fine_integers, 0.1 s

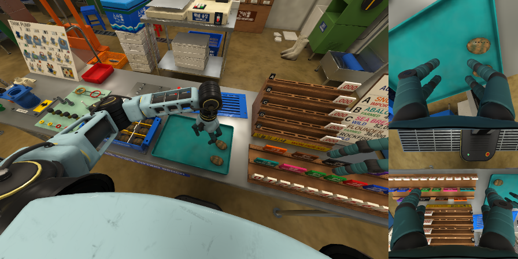R 283 -313 312, 0 0 -100, 0 100 0, 112, tips 19 -66 131, 19 66 131, -19 66 131, -19 -66 131. L 413 38 84, 0 -3 -100, -42 -91 3, 48, tips 19 32 131, 19 -32 131, -19 -32 131, -19 32 131. Base. Camera 126 17 572, 52 14 -84, 25 -97 0
28349,-31289,31224,-5,-31398,44,11170,1857,-6588,13114,1857,6574,13119,-1857,6572,13120,-1857,-6572,13120,41274,3814,8354,30384,-6750,115,4849,1884,3233,13098,1857,-3236,13135,-1857,-3227,13143,-1857,3217,13114,0,0,0

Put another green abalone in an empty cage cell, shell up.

28345,-31309,31212,-2,-31382,13,11170,1857,-6583,13117,1857,6567,13123,-1857,6567,13123,-1857,-6567,13123,41454,-2430,7744,30326,-8141,11,4801,1884,3251,13101,1857,-3167,13131,-1857,-3196,13139,-1857,3235,13113,18,-7,0
